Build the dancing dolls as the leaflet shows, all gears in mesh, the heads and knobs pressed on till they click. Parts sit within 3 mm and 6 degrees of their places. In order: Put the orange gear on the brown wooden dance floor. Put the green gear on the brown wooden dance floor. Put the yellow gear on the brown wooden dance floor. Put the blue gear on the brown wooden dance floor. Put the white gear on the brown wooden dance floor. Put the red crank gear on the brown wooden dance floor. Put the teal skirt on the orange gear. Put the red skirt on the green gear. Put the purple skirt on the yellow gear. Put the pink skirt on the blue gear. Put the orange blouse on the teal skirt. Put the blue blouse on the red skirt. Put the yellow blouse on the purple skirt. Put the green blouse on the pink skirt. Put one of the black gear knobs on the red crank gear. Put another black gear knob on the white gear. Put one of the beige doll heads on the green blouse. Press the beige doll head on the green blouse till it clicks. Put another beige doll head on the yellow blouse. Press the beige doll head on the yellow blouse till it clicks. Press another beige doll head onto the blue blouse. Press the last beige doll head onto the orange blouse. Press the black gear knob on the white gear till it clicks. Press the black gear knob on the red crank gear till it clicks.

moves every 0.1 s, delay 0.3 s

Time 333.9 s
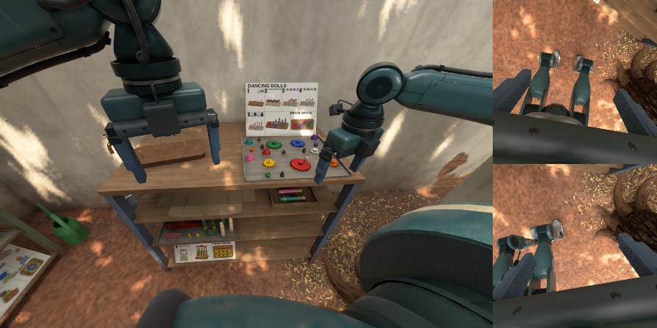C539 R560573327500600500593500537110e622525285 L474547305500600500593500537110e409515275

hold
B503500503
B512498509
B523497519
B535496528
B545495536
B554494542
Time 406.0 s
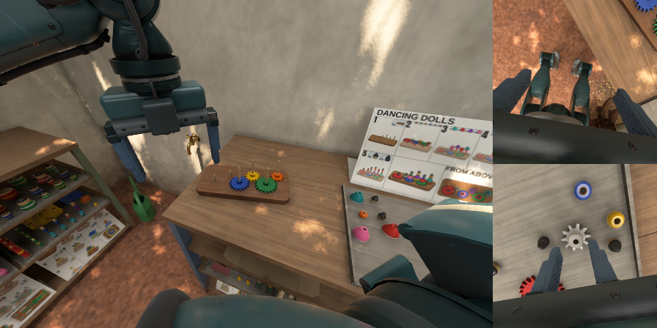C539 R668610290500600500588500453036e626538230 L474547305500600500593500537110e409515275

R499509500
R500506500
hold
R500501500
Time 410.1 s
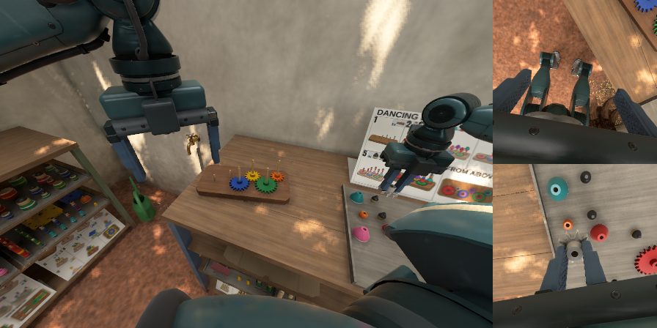C539 R597585329500600499596500473021e629535264 L474547305500600500593500537110e409515275

R455494520500496500500
R454496519500496500500
R453496518500495500500e477509545
R453497517500496501500
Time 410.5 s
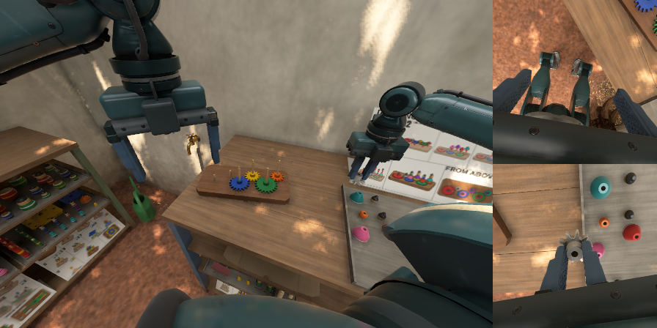C539 R578582338500600500598500479021e624540284 L474547305500600500593500537110e409515275

R454500517500496501500e472505540
R452502517501496500500
R451500517501496500500
R450501516500496500500
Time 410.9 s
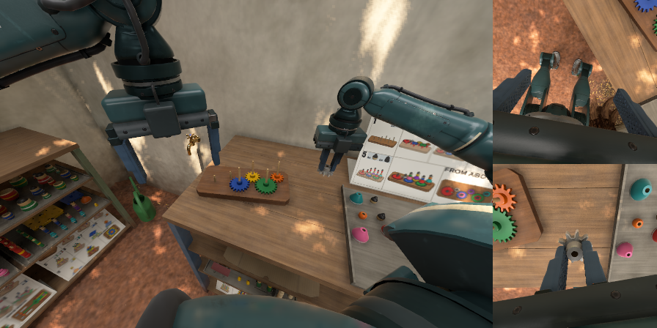C539 R558582346500600499599500485021e613545303 L474548305500600500593500537110e409515275

R450500517500497500500
R450500518501497500500
R450500518501497501500
R451500518500497501500
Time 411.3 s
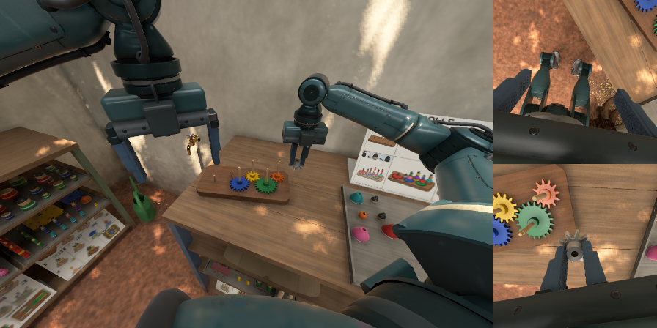C539 R537582354500600499600499491021e596547318 L474547305500600500593500537110e409515275

R452500517500497501500
R453500515501497500500
R455500513501497500500e456493511
R458499513
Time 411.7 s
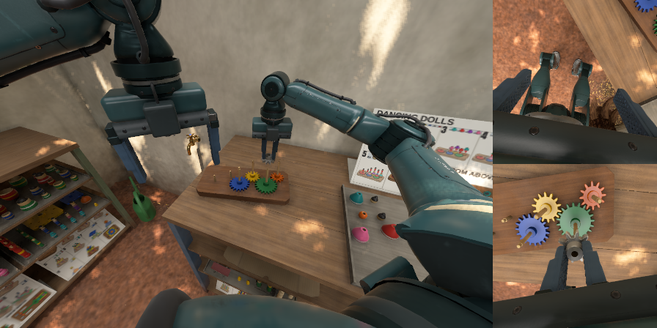C539 R516582362500600499600500495021e576547328 L474547305500600500593500537110e409515275

R462500514501499501500
R469502512501499501500
R476504509
R484508506
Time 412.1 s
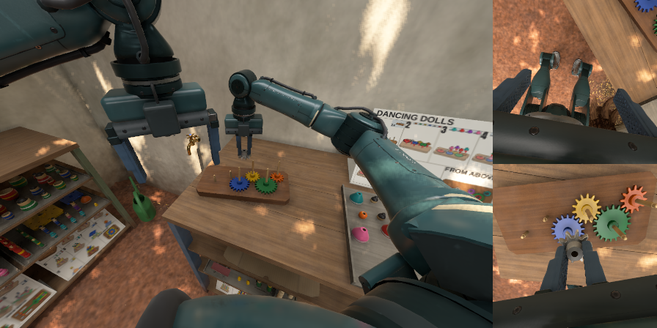C539 R499582367501600499600499498021e562545332 L474547305500600500593500537110e409515275

R490513504
R495515503500499500500
R498514501
R500513500
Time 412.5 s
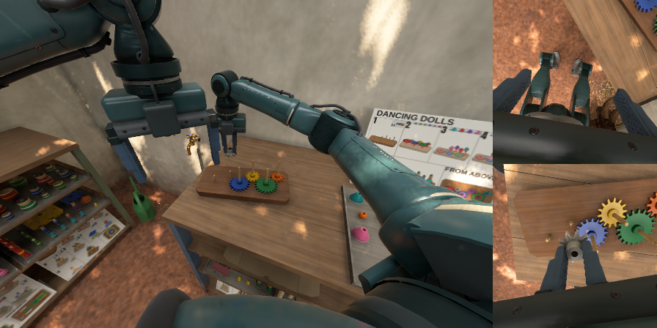C539 R488584371500600500600500499021e550545332 L474548305500600500593500537110e409515275

R501512500
R501512500
R500512500
R500511500
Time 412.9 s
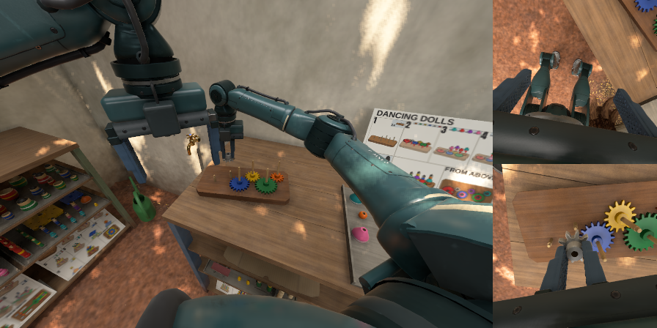C539 R487590372500600500600500500021e549548332 L474548305500600500593500537110e409515275

R499511500
R500511501
R501511501
R501511501
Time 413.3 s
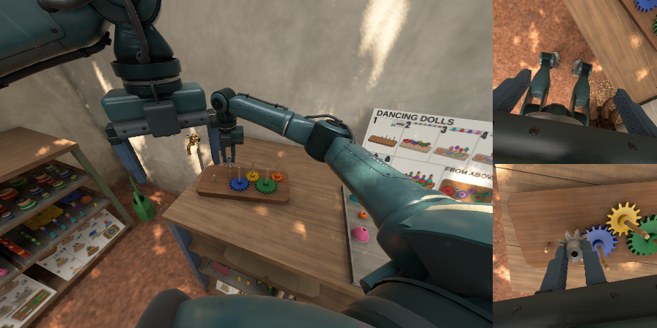C539 R487595372500600500600500500021e549551332 L474548305500600500593500537110e409515275

R500511500
R500509500
R500506500
R500503501
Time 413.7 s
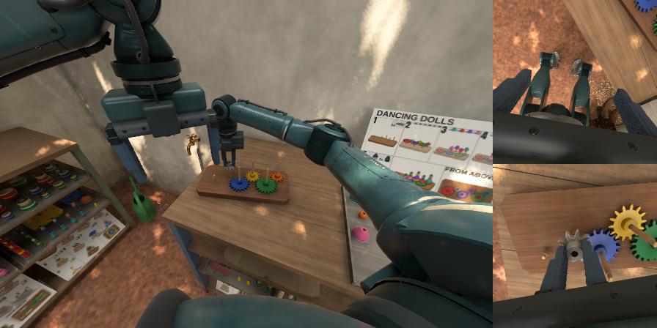C539 R487600372500600500600500500021e550553332 L474548305500600500593500537110e409515275

hold
hold
hold
R500501499
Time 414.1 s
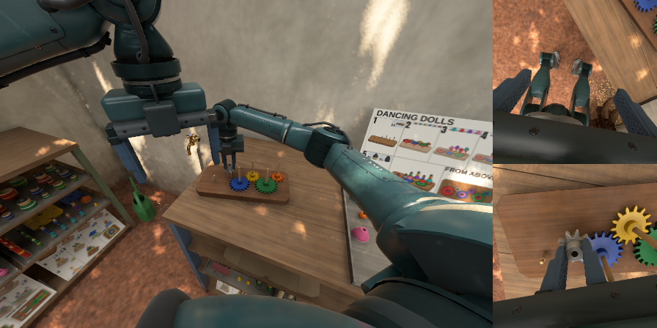C539 R487603372500600500600500500021e550554331 L474548305500600500593500537110e409515275

R500503499
R500504500
R500504501
R500504500
R501504500
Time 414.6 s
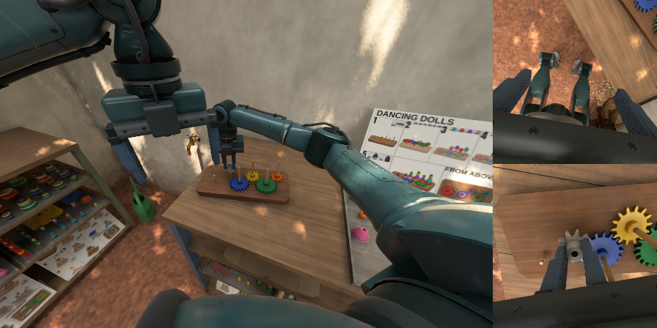C539 R487603372500600500600500500021e550554331 L474548305500600500593500537110e409515275

R501504499
R500504499
R500504500e501498500
R500504500
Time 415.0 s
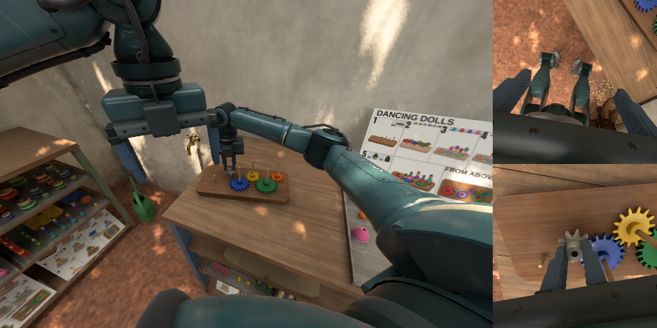C539 R487605372500600500600500500021e550555331 L474548305500600500593500537110e409515275

R500503500
R500503500
R500504500
hold
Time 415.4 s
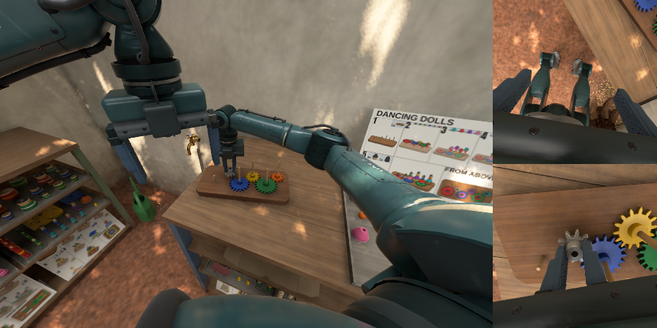C539 R487607372500600500600500500021e550555331 L474548305500600500593500537110e409515275

hold
hold
hold
hold
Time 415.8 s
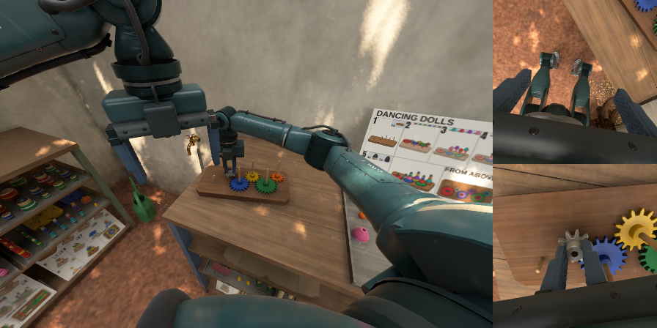C539 R487608372500600500600500500021e550556331 L474548305500600500593500537110e409515275

R500501499
R500502499
R500504500
R499506500
R499506500
R499505500
R500505500
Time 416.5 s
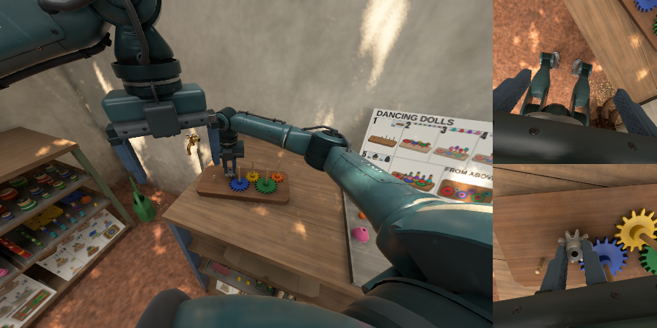C539 R487609372500600500600500500021e550556331 L474548305500600500593500537110e409515275

R500505500
R500505500
R500504500
hold
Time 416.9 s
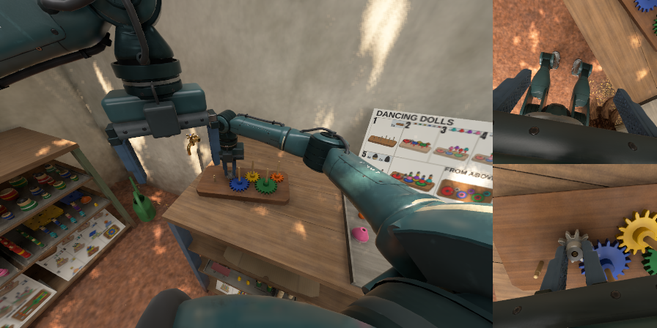C539 R487611372500600500600500500021e549557331 L474548305500600500593500537110e409515275

hold
hold
R500500500500500500514
hold
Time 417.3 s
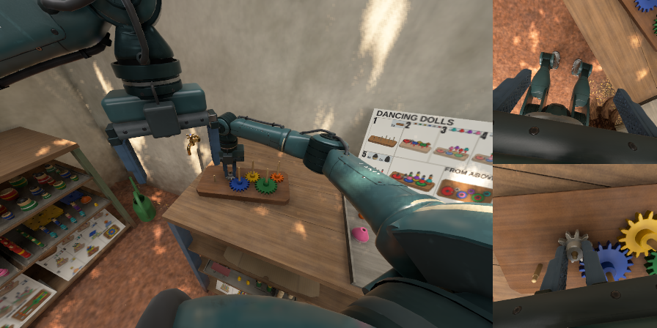C539 R487613372500600500600500500021e550558331 L474548305500600500593500537110e409515275

hold
hold
hold
hold
R500497500 L500498500
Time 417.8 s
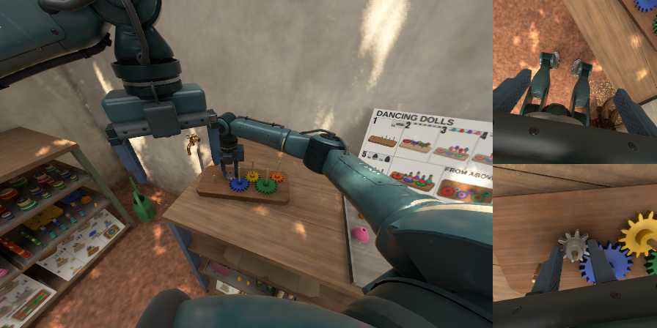C539 R487613372500600500600500500035e550558331 L474548305500600500593500537110e409515275

R500491500e501491500 L500491500e500492500
R500483500e501482500 L500483500e500483500
R500476500e501477500 L500476500e500477500
R500474500e501476500 L500474500e501476500
R500476500e501477500 L500476500e501477500
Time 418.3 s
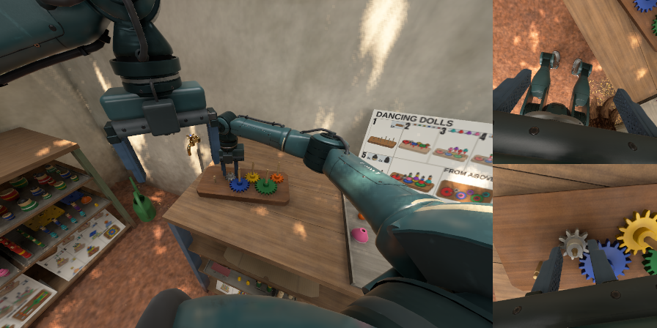C539 R487612372500600500600500500035e550557331 L474547305500600500593500537110e409515275

R500479500e501479500 L500479500e500479500
R500485500e500482500 L500485500e499482500
R500493500e500490499 L500493500e499490500
hold
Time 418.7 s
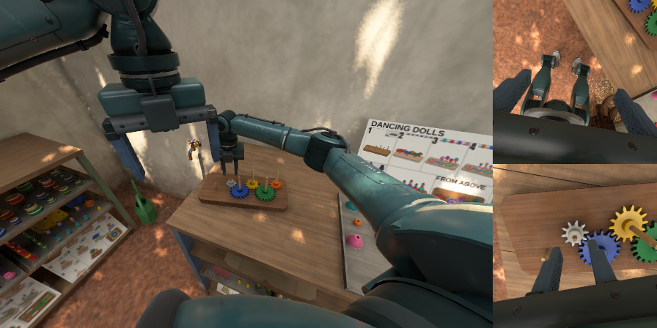C539 R487611372500600500600500500035e550557331 L474546305500600500593500537110e409514275

hold
hold
hold
R500496500
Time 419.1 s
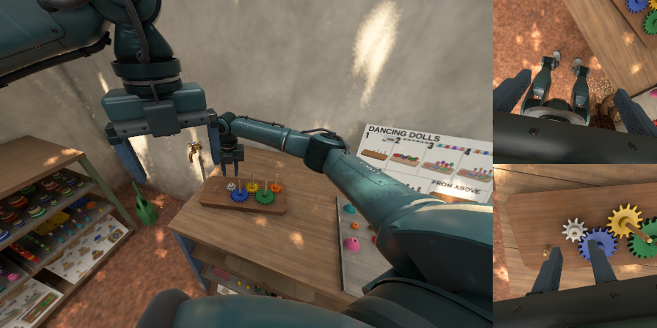C539 R487612372500600500600500500035e550557331 L474547305500600500593500537110e409515275

R501492500500501500500
R501486500
R502482499500501500500
R506483497500501500500
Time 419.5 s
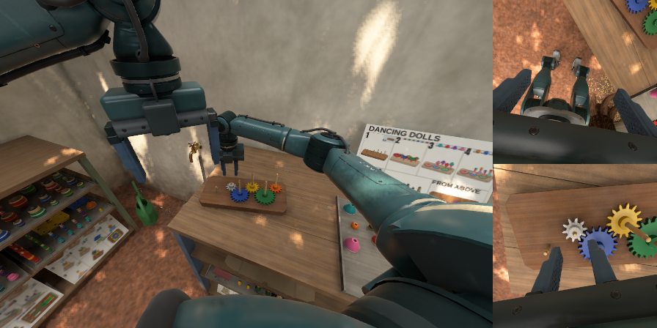C539 R487610372500600500600500499035e550557331 L474547305500600500593500537110e409515275

R512488495500501500500
R521494492500502500500
R528499488500502500500
R536501484500503500500
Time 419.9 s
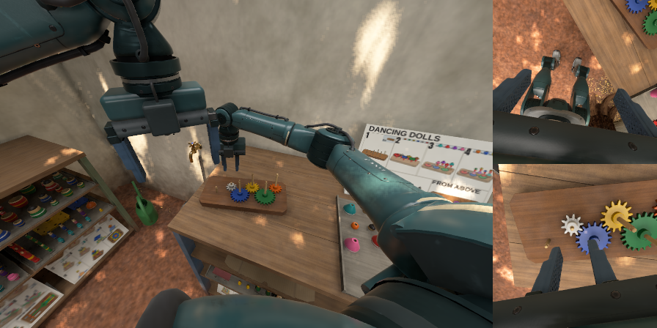C539 R489604371500600500600500498035e552555331 L474547305500600500593500537110e409515275

R541501482499503500500
R545500480499504500500e548498488
R546498479500504500500
R547498479500504500500
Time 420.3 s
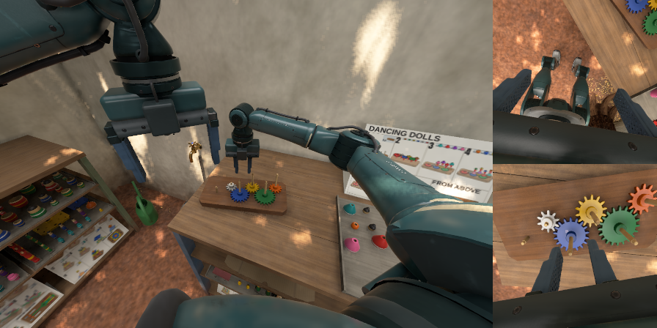C539 R505604365500600500600500494035e570556329 L474547305500600500593500537110e409515275

R548500480499504500500
R546501482499505499500
R545500483499505499500
R545499482499505500500
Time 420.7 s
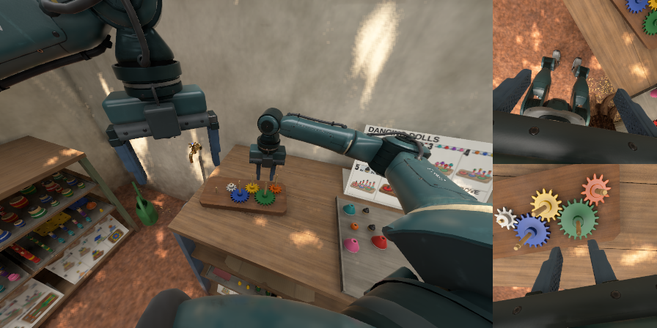C539 R522604356499600501599501489035e586556323 L474548305500600500593500537110e409515275

R546499481499505500500
R547500480499505500500
R546500481500505500503
R546500480500506500500
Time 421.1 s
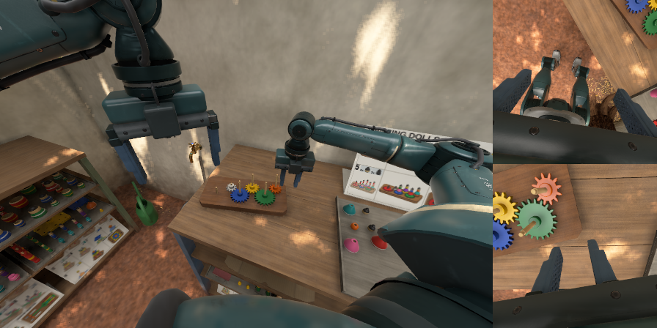C539 R544604347500600500598500480035e608552308 L474548305500600500593500537110e409515275

R547500479500506500500
R547501478499505500496
R545503477499505499500e520482454
R543503475500505499500
